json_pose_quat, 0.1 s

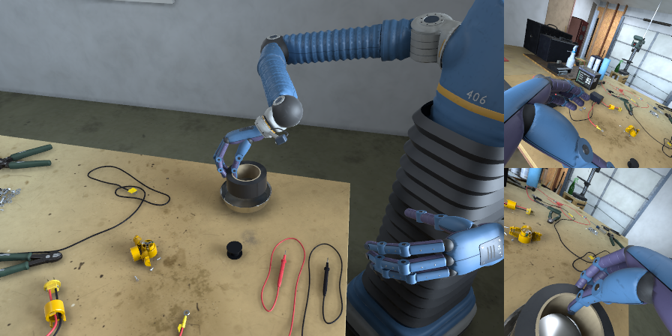R 765 -257 98, 38 8 -92, 75 -60 26, 13, tips 15 27 145, 24 56 142, 6 54 143, -11 52 138. L 729 242 294, 27 -87 -40, -96 -25 -12, 116, tips 15 27 139, 23 -111 142, 6 -111 142, -11 -111 137. Camera 1155 482 749, -42 -68 -60, -85 53 0
{"right": {"position": [0.765, -0.257, 0.098], "rotation": [0.052, 0.874, 0.443, 0.194], "gripper": 0.013, "thumb": [0.015, 0.027, 0.145], "index": [0.024, 0.056, 0.142], "middle": [0.006, 0.054, 0.143], "ring": [-0.011, 0.052, 0.138]}, "left": {"position": [0.729, 0.242, 0.294], "rotation": [0.295, 0.641, -0.538, 0.461], "gripper": 0.116, "thumb": [0.015, 0.027, 0.139], "index": [0.023, -0.111, 0.142], "middle": [0.006, -0.111, 0.142], "ring": [-0.011, -0.111, 0.137]}}

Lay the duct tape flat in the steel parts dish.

{"right": {"position": [0.765, -0.257, 0.093], "rotation": [0.050, 0.874, 0.443, 0.193], "gripper": 0.000, "thumb": [0.018, 0.068, 0.138], "index": [0.020, 0.035, 0.131], "middle": [0.005, 0.037, 0.135], "ring": [-0.010, 0.046, 0.135]}, "left": {"rotation": [0.295, 0.641, -0.538, 0.462]}}
